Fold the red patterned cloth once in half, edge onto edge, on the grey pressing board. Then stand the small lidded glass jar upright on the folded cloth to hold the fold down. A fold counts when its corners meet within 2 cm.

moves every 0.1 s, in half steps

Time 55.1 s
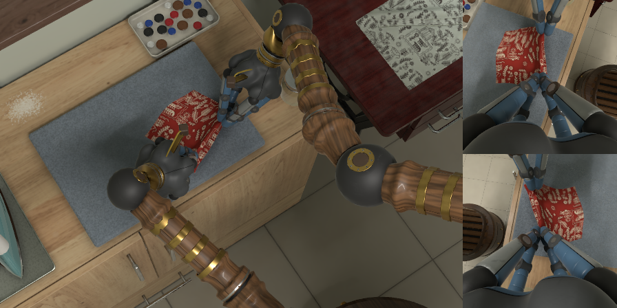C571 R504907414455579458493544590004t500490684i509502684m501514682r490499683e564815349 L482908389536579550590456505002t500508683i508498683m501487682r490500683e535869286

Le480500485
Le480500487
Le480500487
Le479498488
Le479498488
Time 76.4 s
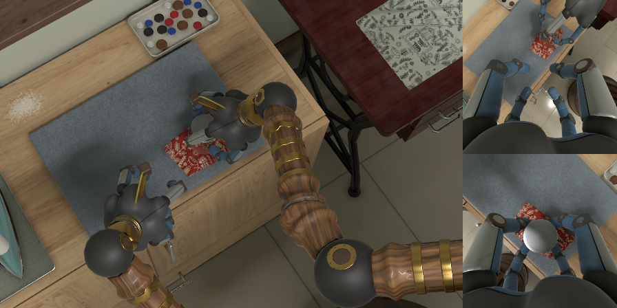C571 R492907404451586511574535557064t500461679i540500678m500544679r457500679e552803305 L467877358519579559584456532063t500541679i540500679m500459679r459500679e521872254

R503498501
Ri487498495m496480492r519502492
hold
Rt500509497i490499497m497485495r515502495
Rt500503499i497500499m499495499r505501499
Rt500499500i501500500m500501500r499500500
Rt500499500i501500500m500501500r499500500
Rt500498500i501500500m500502500r498500500
Rt500498500i502500500m500502500r498500500
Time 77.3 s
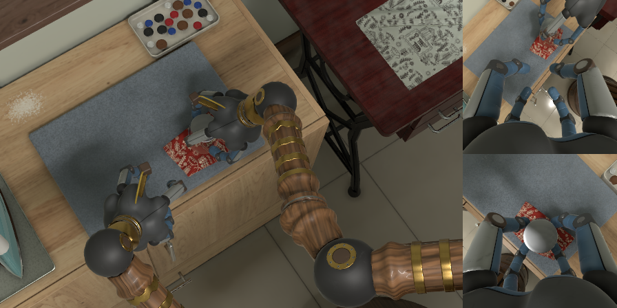C571 R492907404451586511574536557068t500458679i542501678m500547679r455500679e552803305 L467877358519579559584456532063t500541679i540500679m500459679r459500679e521872254

Rt500493500i506500500m500506500r494500500
Rt500488500i513499500m500511500r489500500
Rt500484500i516499500m500515500r485500500
Rt500486500i515499500m500513500r487500500
Ri509500500m500507500
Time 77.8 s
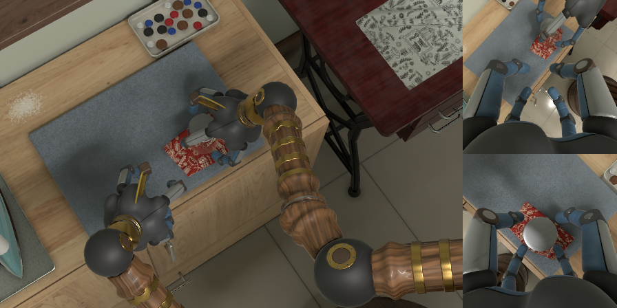C571 R492907404451586511574536557099t500442679i558500679m500561679r441500679e552803305 L467877358519579559584456532063t500541679i540500679m500459679r459500679e521872254

Rm500502500
hold
hold
R504496498
R508484498
R512466497
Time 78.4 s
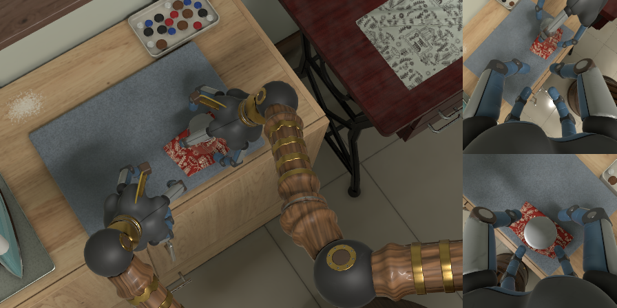C571 R492906404451586511574536557105t500438679i562500679m500563679r438500679e552802305 L467877358519579559584456532063t500541679i540500679m500459679r459500679e521872254

R516448497
R522432496
R530418497
R543412497e489450486
R565426502e490456494
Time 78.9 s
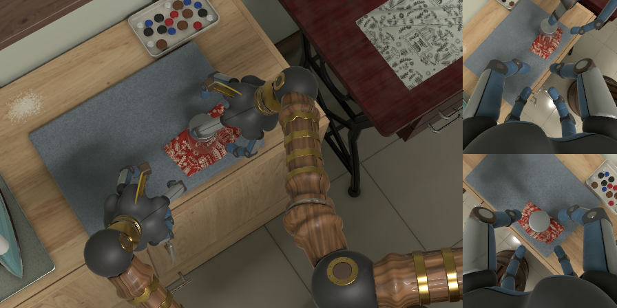C571 R501885403450586511574536557105t500438679i562500679m500563679r438500679e550792298 L467877358519579559584456532063t500541679i540500679m500459679r459500679e521872254

R585444505
R597454508
R597458508
R588464508
R577468507
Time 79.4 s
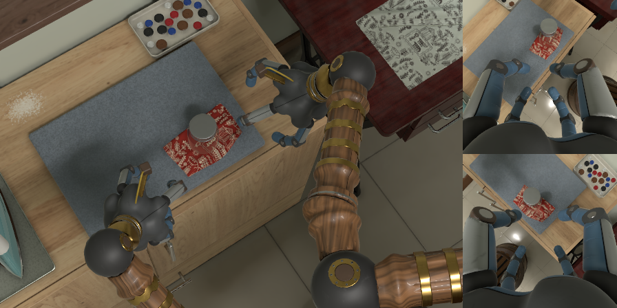C571 R525873405450586511574536557105t500438679i562500679m500563679r438500679e549787297 L467877358519579559584456532063t500541679i540500679m500459679r459500679e521872254

R561474506
R545480505e496490520
R525490501
hold
hold
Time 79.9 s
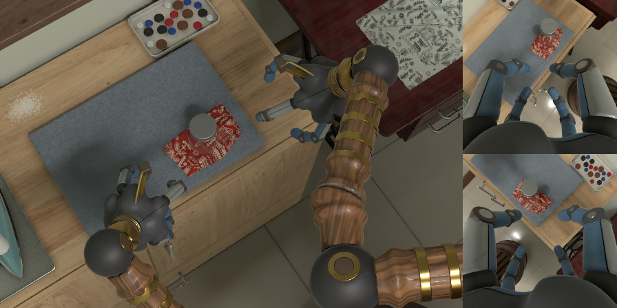C571 R533870406450586511574536557105t500438679i562500679m500563679r438500679e548786299 L467877358519579559584456532063t500541679i540500679m500459679r459500679e521872254

hold
R504498500
hold
hold
hold
hold
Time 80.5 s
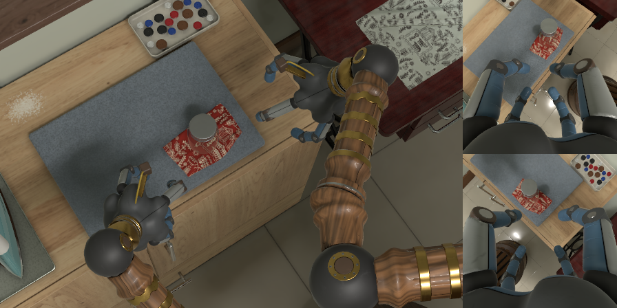C571 R533870406451586511574536557105t500438679i562500679m500563679r438500679e548785299 L467877358519579559584456532063t500541679i540500679m500459679r459500679e521872254

hold
hold
hold
hold
hold
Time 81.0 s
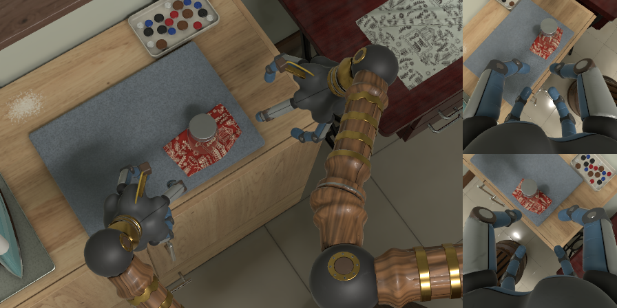C571 R533870406451586511574536557105t500438679i562500679m500563679r438500679e548785299 L467877358519579559584456532063t500541679i540500679m500459679r459500679e521872254

done
